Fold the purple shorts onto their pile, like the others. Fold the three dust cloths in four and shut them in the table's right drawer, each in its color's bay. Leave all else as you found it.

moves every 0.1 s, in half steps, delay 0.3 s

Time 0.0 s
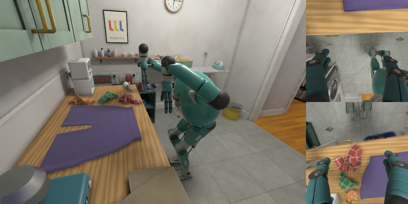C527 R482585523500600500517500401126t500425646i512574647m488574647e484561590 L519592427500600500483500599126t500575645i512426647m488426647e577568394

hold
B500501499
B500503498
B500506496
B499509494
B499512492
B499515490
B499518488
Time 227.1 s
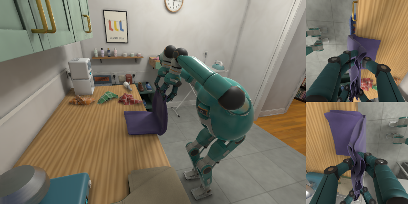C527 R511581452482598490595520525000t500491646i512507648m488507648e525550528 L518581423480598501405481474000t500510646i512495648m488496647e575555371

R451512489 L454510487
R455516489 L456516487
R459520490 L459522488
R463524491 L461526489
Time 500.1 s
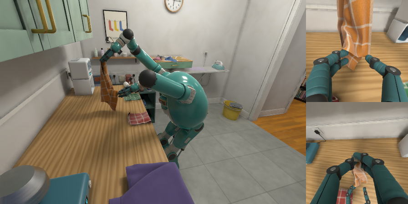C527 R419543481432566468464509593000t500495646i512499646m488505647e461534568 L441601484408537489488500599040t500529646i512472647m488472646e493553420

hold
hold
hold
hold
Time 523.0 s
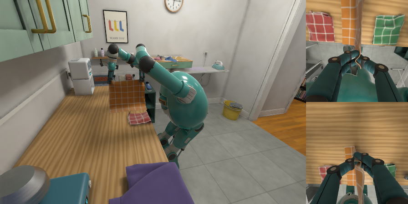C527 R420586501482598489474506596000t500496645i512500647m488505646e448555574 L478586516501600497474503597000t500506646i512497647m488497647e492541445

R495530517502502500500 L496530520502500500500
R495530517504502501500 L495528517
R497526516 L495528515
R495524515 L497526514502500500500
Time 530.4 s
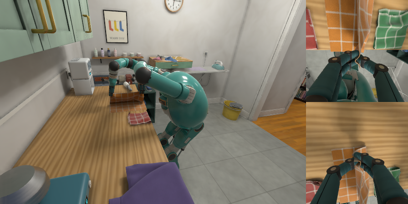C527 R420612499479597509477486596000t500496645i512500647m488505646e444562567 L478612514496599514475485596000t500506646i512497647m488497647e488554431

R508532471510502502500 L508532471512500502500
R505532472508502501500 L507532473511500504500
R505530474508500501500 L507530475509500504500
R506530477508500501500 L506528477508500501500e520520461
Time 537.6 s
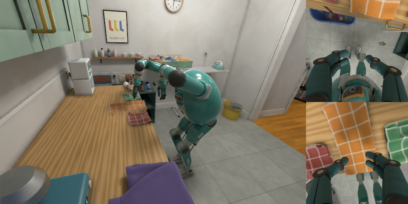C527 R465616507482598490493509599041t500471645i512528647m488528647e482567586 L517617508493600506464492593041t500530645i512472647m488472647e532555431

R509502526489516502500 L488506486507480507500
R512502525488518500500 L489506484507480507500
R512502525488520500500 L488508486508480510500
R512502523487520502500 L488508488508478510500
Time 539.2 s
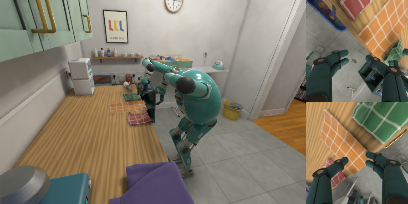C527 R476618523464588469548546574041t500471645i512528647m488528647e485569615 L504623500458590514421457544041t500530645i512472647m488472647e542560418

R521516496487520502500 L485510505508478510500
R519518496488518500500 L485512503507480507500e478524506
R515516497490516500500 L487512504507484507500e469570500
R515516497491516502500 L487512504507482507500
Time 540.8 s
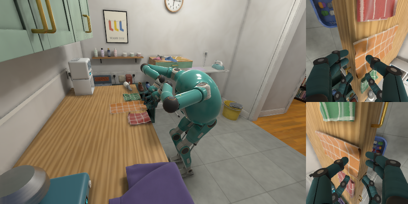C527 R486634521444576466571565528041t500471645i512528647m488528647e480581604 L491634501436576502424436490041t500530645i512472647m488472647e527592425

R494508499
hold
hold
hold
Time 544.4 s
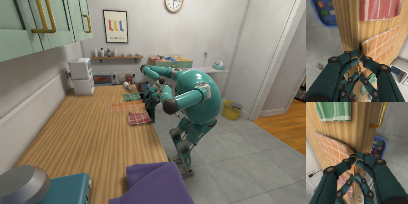C527 R486636521444576466571565529000t500489647i512504647m488505647e480583604 L491637501435576502424436490000t500512646i512497647m488497647e527595425

hold
hold
hold
hold
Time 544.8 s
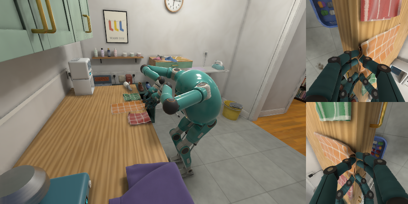C527 R486636521444576466571565529000t500489646i512504647m488506647e480583604 L491637501435576502424436490000t500511646i512497647m488497647e527595425

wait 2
R504496503500500498500 L504496501
R507492503 L510492502500500498500
R510488502500500498500 L512490502
R514488503503500496500 L513488505500500498500e495502505
R515486505503500496500 L514484513500502498500e490572522
R516484503501500496500e499508496 L515482505501500496500t500479489e494644540
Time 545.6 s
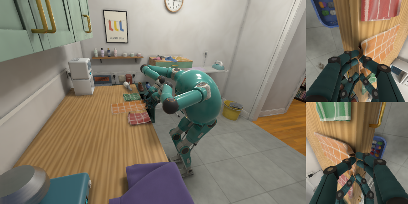C527 R487635521445576466571564529000t500489646i512504647m488506647e480583604 L492636501436577502424436490000t500511646i512497647m488497647e527594425

R514482501501500496500e494574491 L513484496501496494500m500516492e498622540
R516482503e494630477 L511484498501498494500e495542528
R515480507503502496500e502628466 L511480504499498496500e486484512
R515478507503502494500e507590463 L509484504e487474506
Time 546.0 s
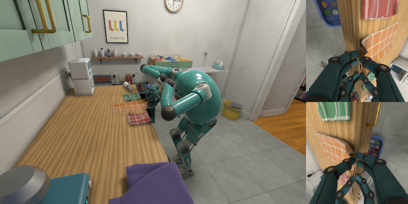C527 R490632522447578467573562530000t500489646i512504647m488506647e480582603 L496632502438579503422439490000t500510646i512498647m488497647e525609430

R511484506e505546472 L506492501500500498500e496486501
R506494503
hold
hold
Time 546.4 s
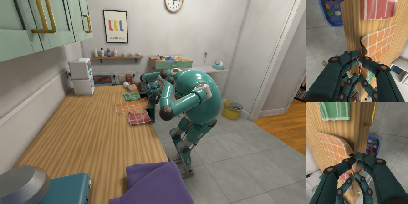C527 R494627523450581468575558530000t500489646i512504647m488506647e480606597 L498629503440580502420441489000t500510646i512498646m488497647e523612433

R500500502500500500500
R500498500500500498500 L500498498500498498500e501490496
R500496500503500496500e497480506 L500494498501498496500e499480494
R500492500503500494500e495470507 L498490498499500494500e497474493
R500490500503500493500e495472507 L500490498500500492500e497474493
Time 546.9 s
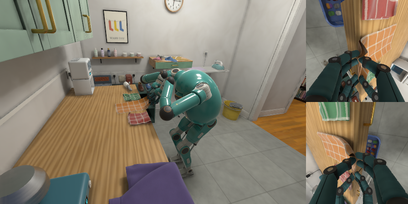C527 R494627523450581468575558530000t500489646i512504647m488506647e480608595 L498629503441580503420441489000t500510646i512498646m488497647e523611433

R500488502504500491500e497472506 L502486498502500490500e497472493
R502486502504500491500e497470507 L502484498502500488500e499468494
R502482500504500491500e497468506 L504480499502500488500e499466496
R504480501504500489500e497466504 L506476501502498488500e498464498
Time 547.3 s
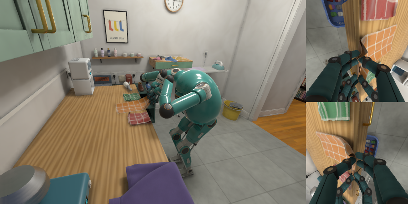C527 R495626523454583470578555532000t500489646i512504647m488506647e479603596 L498627503444583502418445489000t500510646i512498646m488497647e523606432

R506478503505500487500e497464504 L508476501501498486500e499458496
R507474503504500489500e500460502 L508474501501500486500e501448494
R513472505504500489500e500454502 L512472502503500486500e507444493
R518468503504500489500e501446504 L516470503502500488500e507444493
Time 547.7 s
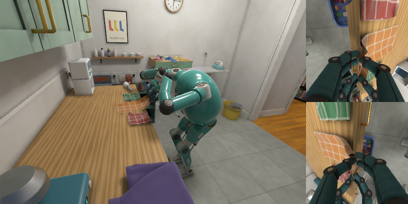C527 R495622523460588473582547533000t500489646i512504647m488506647e478597596 L500623503451587503413452488000t500510646i512498646m488497647e522599432

R515470505504500489500e505442507 L516470503502500488500e509446494
R513474505504500489500e506448509 L516474503502500488500e509452496
R513478505504502491500e507456507 L514476503502500490500e509456498
R513480505503502493500e505464505 L514480503502500490500e508464500
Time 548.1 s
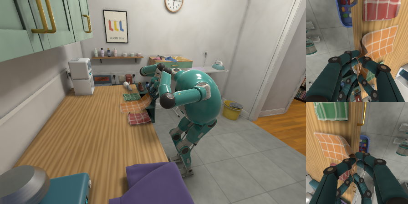C527 R498616524468592476585539535000t500489646i512504647m488506647e478587597 L502617504460591504409461487000t500510646i512498646m488497647e523587431

R511484504503500493500e505470505 L512482502501500492500e506474499
R507488503e505476507 L508488501501500494500e506478499
R504492503501500496500e504488503 L504494501
Re502496500
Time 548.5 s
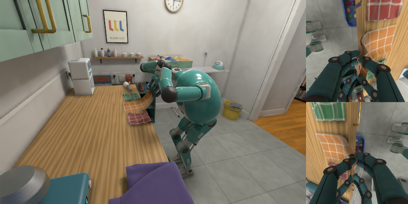C527 R501611525474594478588532535000t500489646i512504647m488506647e480578598 L506611505467594505406468487000t500510646i512498646m488497647e524578430

hold
R500500500
hold
L500498498
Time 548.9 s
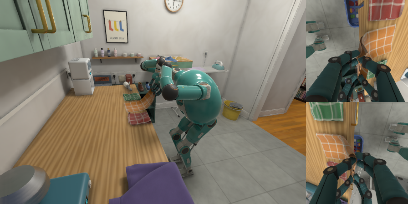C527 R503609525477595479588529536000t500489646i512504647m488506647e480575599 L507610505469595506405470487000t500510646i512498646m488497647e525575430

R502500500e504488503 Le505486495
R504498499e505482505 L501496496500500498500
R506496499502502498500e506478503 L503496493501500496500e512482492
R507496497e506478503 L505496493e512480490
R507496497500502498500 L505494493500500498500
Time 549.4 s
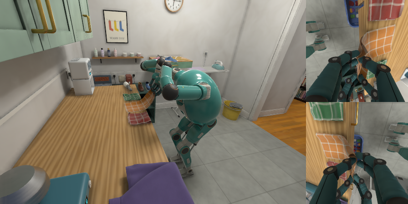C527 R503609525477595479588529536000t500489646i512504647m488506647e480574599 L507609505469595506405470487000t500510646i512498646m488497647e525574430

R506494499501500496500 L503494493501500496500
R504496499 L503494494
R502498498 L503498494
R502498500
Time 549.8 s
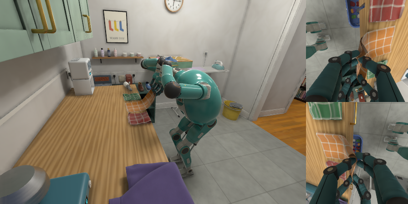C527 R504608524478595480589528536000t500489646i512504647m488506647e481570599 L508608504471596506405472487000t500510646i512498646m488497647e528571428

L501500496500500498500
hold
L498500498
L496500497
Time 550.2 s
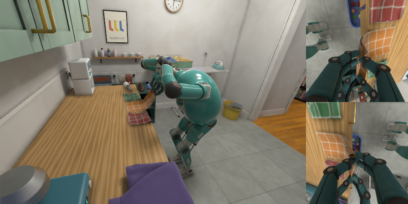C527 R505607524479596480589527536000t500489646i512504647m488506647e481569598 L509607503473596507404474487000t500510646i512498646m488497647e528571427

R494500501502502498500 L493498495
R486498497 L487496491500498498500
R480496496503500496500 L483496491
R478496496 L480496490498500498500
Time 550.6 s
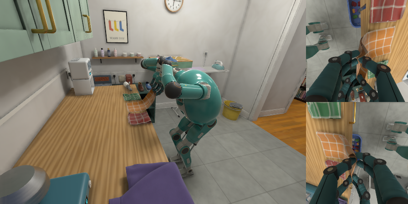C527 R505607524479596480589527536000t500489646i512504647m488506647e481569598 L509607503473596507404474487000t500510646i512498646m488497647e528571427

R478496496501502496500 L478496490499500496500
R476498496 L476496489
R471498492503500496500 L474496489501498496500
R469498492503500496500 L470496486
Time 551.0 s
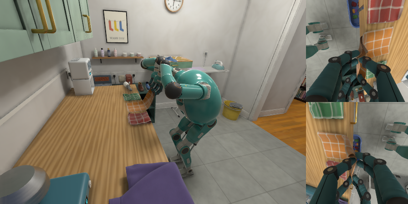C527 R502606522481596481590524536000t500489646i512504647m488506647e481570598 L505606502475596507404476487000t500510646i512498646m488497647e528571427

R469498492503502496500 L468498486499500496500
R467500492503502494500 L466500485499500496500
R463502491503502494500 L464500485501498494500
R461502491505502493500 L462502485501496492500
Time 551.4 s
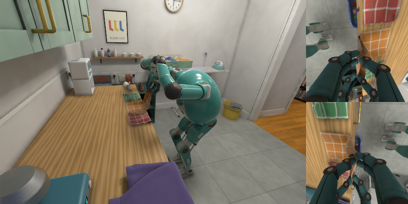C527 R496606520484597482591521536000t500489646i512504647m488506647e481571598 L500605500478597507403479486000t500510646i512498646m488497647e528572427

R459504488505502493500e497502493 L462506485500498490500e499492504
R459508488506502491500e499498496 L461508482500498490500e501484504
R457510490506502491500 L459508482500496490500e497494507
R455512489506504491500e503492493 L458512484500496490500e488508512
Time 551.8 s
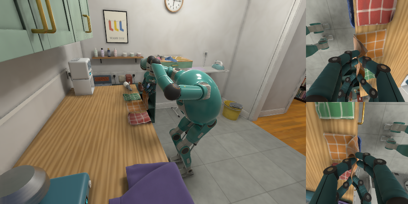C527 R489606518489598485592516536000t500489646i512504647m488506647e480573596 L492605498482598508402484485000t500510646i512498646m488497647e527574427

R455514489506504491500 L458516484500498490500e485512513
R457512490503504493500 L458516484500498490500e487508514
R459518490504502491500 L462520485500498488500
R461518493506502491500 L464520487500496488500
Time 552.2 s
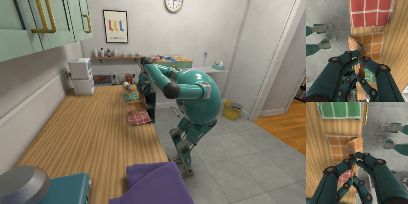C527 R480608515496599489593507535000t500489646i512504647m488506647e480572593 L484607495491599508402492484000t500510646i512498646m488497647e526573429

R463522493506502489500 L466524487500496488500
R463524493507502487500 L468528488501498486500e488502518
R464528495507502487500 L470530488503498486500e491496517
R466532496504502489500 L471530490502498488500
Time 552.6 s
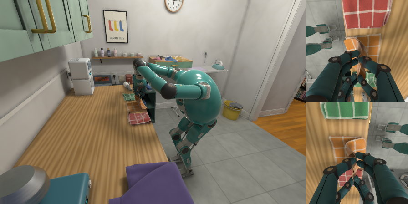C527 R472611513504600492594499534000t500490646i512504647m488506647e480574588 L476611493500600509402501483000t500510646i512498646m488498647e523575433

R470534496504504489500m500483492 L473534491500498488500
R472532497506504489500 L476534489501498486500
R474532495506502489500e504506470 L478530490502498488500
R478530498504502489500e503502474 L481528490502500488500
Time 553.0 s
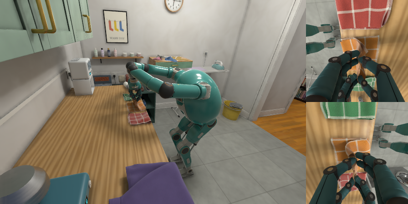C527 R465617511514599496594488533000t500490646i512504647m488506647e480577582 L470617491510599511402512482000t500510646i512498646m488498647e520576438

R480526498504502491500e504504476 L483526491502500488500
R482524499503500493500 L485526493500500490500
R482522501503500493500 L487524493500500492500
R484522501505502493500 L487522493501498492500
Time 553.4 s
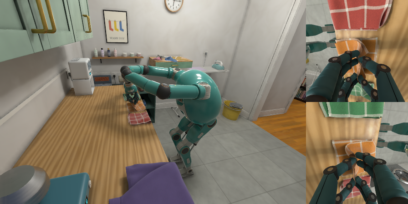C527 R460624509525597499592477531000t500490646i512504647m488506647e480580574 L465624490521597513404523482000t500510646i512498646m488498647e515580445

R486520499505502493500 L489520492501498492500
R490518500503500494500 L491520492500500492500
R491516502503500494500 L493518495499500494500
R491514504 L495514495499500496500
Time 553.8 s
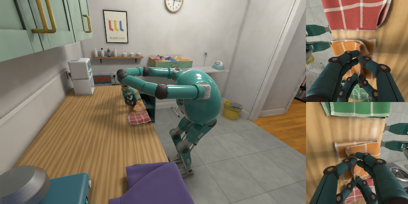C527 R458628509530595501591471531000t500490646i512504647m488506647e481582569 L463627489527595514406529482000t500510646i512498646m488498647e514582448

R493510503502502498500 L497510493
R495504503
L499502496
hold
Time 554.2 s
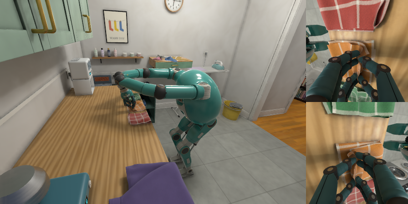C527 R456631509535594503589466531000t500490646i512504647m488506647e483584564 L461631489532594514408534482000t500510646i512498646m488498647e512584452

Rt500521489i500485492m500484492 L497502495t500481490i500513493m500515492
R493502503t500513493i500493495m500492495 L495504495500500498500t500489494i500505496m500506496
R489504502t500498498i500508499m500506498 L493506495t500503498i500490499m500491499
R486504499t500489500i500516500m500514500 L491506494500500498500t500512500i500482500m500482500
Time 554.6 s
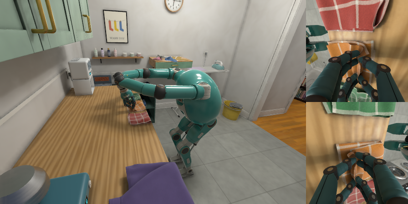C527 R456632508536593503589465530000t500490646i512504647m488506647e483584564 L461631489532594514408534482000t500510646i512498646m488498647e512584453

R486502499500500502500t500487500i500516500m500516500 L491506494t500513501i500481501m500482501
R486500497m500511501 L488504498500500502500t500510501i500488501m500487501
R486498497499500504500t500496500i500505500 L486500497499500504500t500504500m500495500
R487498495499500506500i500501500m500501500 L486498497499500506500t500501500i500499500
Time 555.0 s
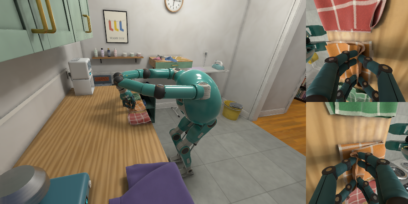C527 R455632508536593503589465530007t500487645i512511646m488511646e484584562 L460632488533593515408536482006t500513644i512490645m488490646e511585455

R485498495499500508500 L487500495499500506500
R485498495497500507500 L485500495499500506500
R486498497497500506500 L485500495499500506500
R488498498499500506500 L487498495499500508500
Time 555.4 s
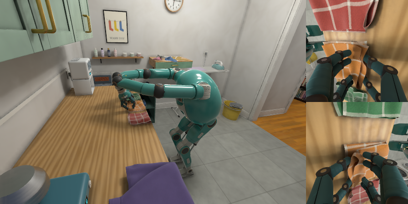C527 R452632508533594503590467530027t500477645i512522646m488522647e485583559 L457632488531594515407533482027t500523645i512479647m488479647e510584457

R491498496499500508500 L489496496499500508500
R490496498497500507500 L491496496499498508500
R492496500497500507500 L492496499499500508500
R492496499499500508500 L492494499499500508500
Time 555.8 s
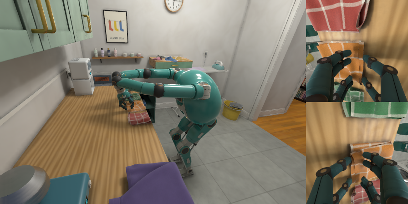C527 R449632507529596501591472531027t500477645i512521646m488521647e485583558 L454632487526595514406529482027t500523645i512479647m488479647e510584458

R493494497499500508500 L492492499499500508500
R494492497497500507500 L494492499499500508500
R494492499497500507500 L494492499499500508500
R494490501497500507500 L494490499499500508500
